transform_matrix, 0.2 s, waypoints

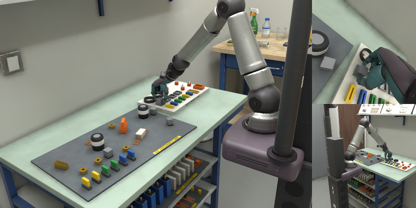R 580 -72 41, 0 0 -100, 100 -1 0, 21, tips 15 22 124, 15 72 126, 7 44 67, -10 42 59, -21 40 53. Base. Camera -256 1037 654, 56 -72 -41, -80 -60 -4
matrix: 0.011 1.000 0.001 0.580 1.000 -0.011 0.003 -0.072 0.003 0.001 -1.000 0.041; gripper: 0.021; thumb: 0.015 0.022 0.124; index: 0.015 0.072 0.126; middle: 0.007 0.044 0.067; ring: -0.010 0.042 0.059; little: -0.021 0.040 0.053
base: 0.000 0.000 0.000

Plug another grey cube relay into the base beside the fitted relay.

matrix: 0.011 1.000 0.002 0.580 1.000 -0.011 0.002 -0.072 0.002 0.002 -1.000 0.041; gripper: 0.020; thumb: 0.015 0.022 0.125; index: 0.015 0.071 0.126; middle: 0.006 0.043 0.073; ring: -0.010 0.041 0.064; little: -0.022 0.039 0.057
